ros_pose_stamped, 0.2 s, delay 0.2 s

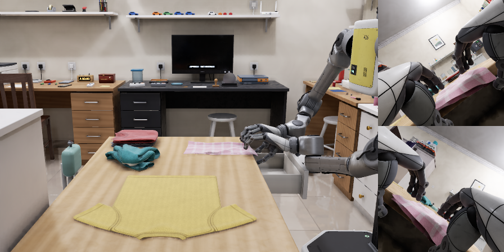R 535 -57 762, 73 19 -66, 64 16 75, 65, tips 12 10 134, 25 91 135, 7 91 135, -11 92 131. L 534 42 760, 73 -17 -67, -65 16 -75, 63, tips 12 -11 134, 25 -91 135, 7 -91 135, -11 -91 131. Base. Camera 762 1482 1222, 2 -97 -24, -100 -2 0
right_pose: {position: {x: 0.5349, y: -0.0571, z: 0.7618}, orientation: {x: 0.559, y: 0.720, z: 0.326, w: 0.251}}
right_gripper: {position: 0.0646}
right_thumb: {thumb_x: 0.0120, thumb_y: 0.0104, thumb_z: 0.1340}
right_index: {index_x: 0.0250, index_y: 0.0911, index_z: 0.1351}
right_middle: {middle_x: 0.0066, middle_y: 0.0913, middle_z: 0.1351}
right_ring: {ring_x: -0.0111, ring_y: 0.0918, ring_z: 0.1314}
left_pose: {position: {x: 0.5337, y: 0.0417, z: 0.7601}, orientation: {x: -0.564, y: 0.718, z: -0.320, w: 0.254}}
left_gripper: {position: 0.0632}
left_thumb: {thumb_x: 0.0121, thumb_y: -0.0112, thumb_z: 0.1342}
left_index: {index_x: 0.0251, index_y: -0.0905, index_z: 0.1354}
left_middle: {middle_x: 0.0067, middle_y: -0.0906, middle_z: 0.1354}
left_ring: {ring_x: -0.0113, ring_y: -0.0912, ring_z: 0.1311}
base: {forward: 0.0000, left: 0.0000, turn_left: 0.000}

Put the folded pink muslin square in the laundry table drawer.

right_pose: {position: {x: 0.5548, y: -0.0586, z: 0.7537}, orientation: {x: 0.560, y: 0.721, z: 0.322, w: 0.250}}
right_gripper: {position: 0.0648}
right_thumb: {thumb_x: 0.0122, thumb_y: 0.0104, thumb_z: 0.1340}
right_index: {index_x: 0.0249, index_y: 0.0907, index_z: 0.1351}
right_middle: {middle_x: 0.0065, middle_y: 0.0908, middle_z: 0.1352}
right_ring: {ring_x: -0.0111, ring_y: 0.0913, ring_z: 0.1314}
left_pose: {position: {x: 0.5545, y: 0.0417, z: 0.7553}, orientation: {x: -0.565, y: 0.718, z: -0.319, w: 0.252}}
left_gripper: {position: 0.0634}
left_thumb: {thumb_x: 0.0122, thumb_y: -0.0109, thumb_z: 0.1342}
left_index: {index_x: 0.0251, index_y: -0.0903, index_z: 0.1354}
left_middle: {middle_x: 0.0065, middle_y: -0.0903, middle_z: 0.1355}
left_ring: {ring_x: -0.0113, ring_y: -0.0910, ring_z: 0.1311}
base: {forward: -0.0002, left: 0.0000, turn_left: 0.000}
